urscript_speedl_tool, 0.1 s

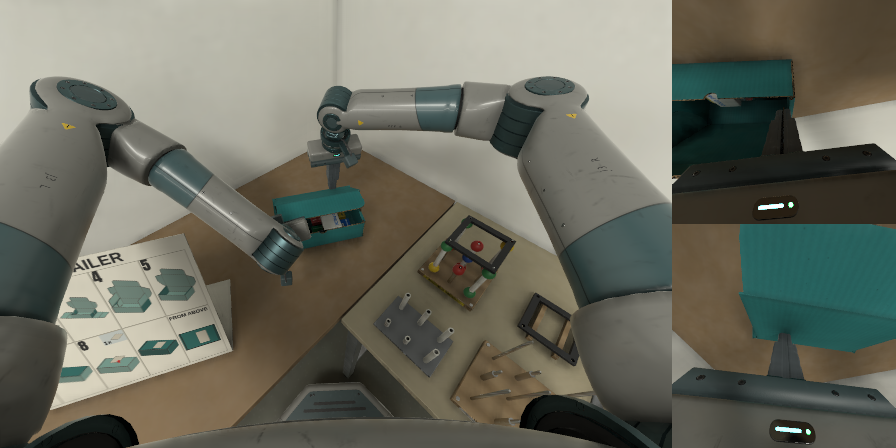R -12 487 563, -6 97 23, -97 1 -26, 0. L -153 527 439, -20 62 76, -94 9 -32, 2. Base. Head -2 50. Camera 626, 0 77 64, 100 0 0

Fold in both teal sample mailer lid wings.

speedl(in_tool([0.000, 0.000, 0.000, 0.00, 0.00, 0.00]), a=5) # right
rq_move(250) # right
speedl(in_tool([0.000, 0.000, 0.000, 0.00, 0.00, 0.00]), a=5) # left
rq_move(255) # left
set_base([0.000, 0.000, 0.00])
set_head([0.00, 0.00])
